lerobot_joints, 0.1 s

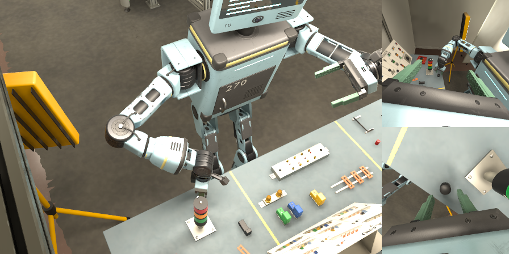R joints 100 71 -110 124 -104 72 2, 343 -333 66, 0 0 -100, 81 -58 0, 56. L joints 101 20 -37 77 -55 86 -33, 442 25 572, -25 -91 -34, -96 27 -1, 110. Torso joints 499. Base. Camera 918 -649 1376, -54 25 -80, 45 89 -2
{"right_j1.pos": 99.8, "right_j2.pos": 70.5, "right_j3.pos": -110.4, "right_j4.pos": 124.2, "right_j5.pos": -103.8, "right_j6.pos": 72.2, "right_j7.pos": 1.8, "right_grip.pos": 51, "left_j1.pos": 101.3, "left_j2.pos": 19.9, "left_j3.pos": -37.4, "left_j4.pos": 77.4, "left_j5.pos": -55.4, "left_j6.pos": 85.8, "left_j7.pos": -32.7, "left_grip.pos": 100, "t1.pos": 499.4, "forward.pos": 0.0, "left.pos": 0.0, "turn_left.pos": 0.0}

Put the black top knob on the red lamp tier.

{"right_j1.pos": 99.8, "right_j2.pos": 69.6, "right_j3.pos": -112.9, "right_j4.pos": 123.1, "right_j5.pos": -105.0, "right_j6.pos": 70.0, "right_j7.pos": 2.2, "right_grip.pos": 53, "left_j1.pos": 101.3, "left_j2.pos": 19.9, "left_j3.pos": -37.4, "left_j4.pos": 77.3, "left_j5.pos": -55.4, "left_j6.pos": 85.9, "left_j7.pos": -32.8, "left_grip.pos": 100, "t1.pos": 499.5, "forward.pos": -0.2, "left.pos": -0.2, "turn_left.pos": 0.0}
